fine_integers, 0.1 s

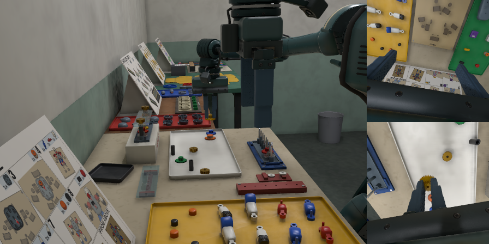R 452 -317 124, 1 0 -100, 100 3 0, 12. L 426 376 305, 0 0 -100, 0 100 0, 110. Base. Camera 514 903 429, 2 -97 -26, -100 -1 -4
45244,-31672,12407,21883,22454,12,1193,42566,37559,30515,-14,31415,-1,11000,0,0,0

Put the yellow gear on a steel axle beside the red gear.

41729,-29960,12393,21929,22510,-16,0,42562,37556,30519,-14,31411,5,11000,-26,-1,0
